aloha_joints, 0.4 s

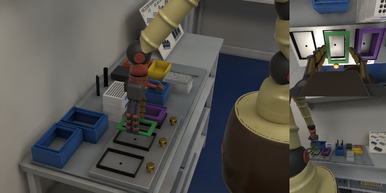R joints -7 9 34 99 -1 37 22, 536 63 964, 0 -1 -100, -25 -97 1, 85. Torso joints 262. Base. Camera 443 1133 1752, 5 -84 -53, -100 -8 3
[-0.126, 0.165, 0.598, 1.725, -0.010, 0.652, 0.387, 0.64, 0.262, 0.000, 0.000, 0.000]

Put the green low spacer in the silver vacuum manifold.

[-0.148, 0.210, 0.621, 1.704, 0.000, 0.601, 0.399, 0.59, 0.262, 0.000, 0.000, 0.000]
